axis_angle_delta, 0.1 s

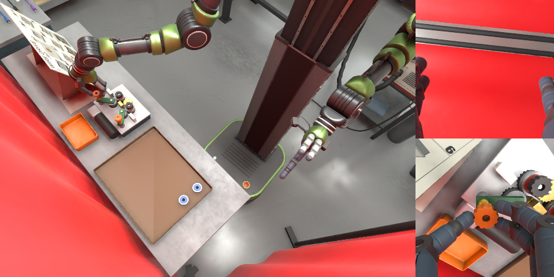R 524 -533 968, -5 5 -100, -68 73 7, 22, tips 0 -21 145, 12 20 147, -12 18 147. L 360 214 1215, 100 0 7, 7 0 -100, 126, tips 0 75 145, 12 -74 147, -12 -74 147. Base. Camera 720 166 1857, -36 -24 -90, -66 74 7

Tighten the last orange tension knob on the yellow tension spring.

right position: 0.0 0.0 0.0; gripper: 0.5; thumb: 0.0 0.9 -0.3; index: 0.0 -0.7 -0.2; middle: 0.0 -0.7 -0.2
left rotation: -0.72 -0.69 -0.02 0.1; index: 0.0 0.0 0.0; middle: 0.0 0.0 0.0
base: 0.0 0.0 0.0
